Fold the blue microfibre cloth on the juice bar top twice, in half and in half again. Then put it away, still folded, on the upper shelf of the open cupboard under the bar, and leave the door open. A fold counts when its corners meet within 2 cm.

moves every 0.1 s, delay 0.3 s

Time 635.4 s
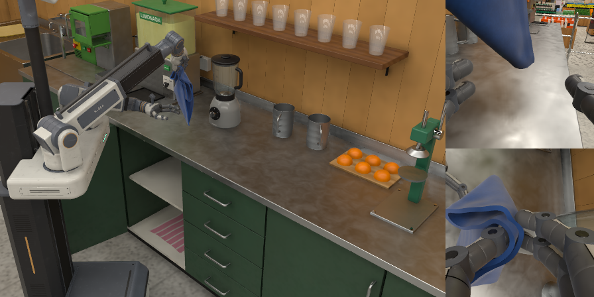C529 R450701804505573568559443557000t500489646i512504646m488502647e431665745 L435763802587500450450499413084t500552646i512450647m488450647e373752812

hold
hold
hold
hold
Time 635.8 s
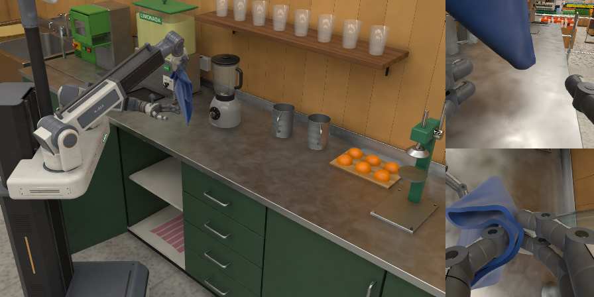C529 R450701804505573568559443557000t500489646i512504646m488502647e431665745 L435763802587500450450499413084t500552646i512450647m488450647e373752812

L506498495
L513498490
R500498499500499500500 L522498484501500500500
L529498479
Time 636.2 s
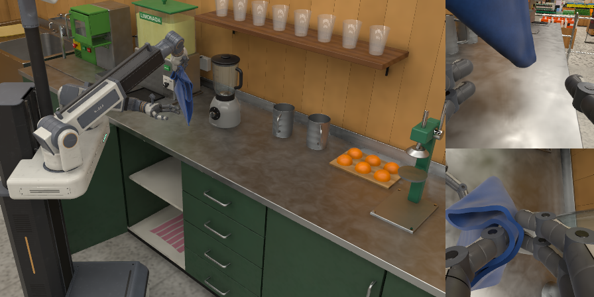C529 R450701804505573568559443557000t500489646i512504646m488502647e431665745 L435763802587500450450499413084t500552646i512450647m488450647e374752812

L533497477
L532497477
L525497482
L517498487
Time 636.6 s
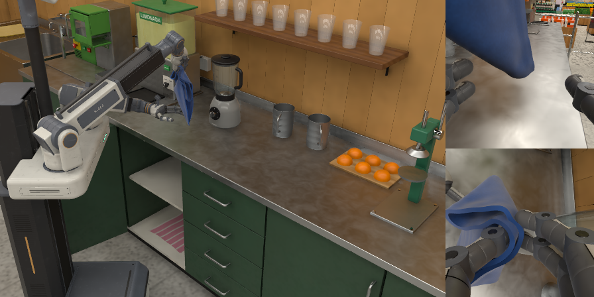C529 R451701804505574568559443558000t500489646i512504646m488502647e431665745 L444762796587500450450500413085t500552646i512450647m488450647e380751807

L508498493
R499499499
hold
hold
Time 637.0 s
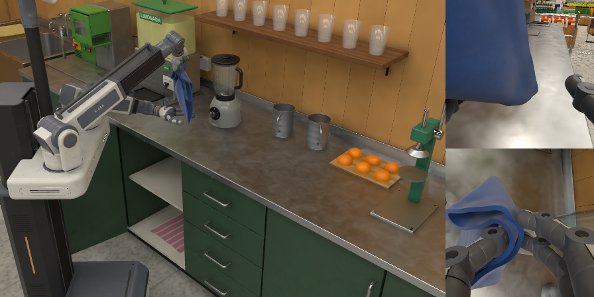C529 R451701804505574568559443558000t500489646i512504646m488502647e431665745 L455762789587500450450500413085t500552646i512450647m488450647e389751802

L500499499
Lt500493500i500505500m500505500
hold
Li500505500m500505500
Lt500498500i500505500m500505500
Li500505500m500505500
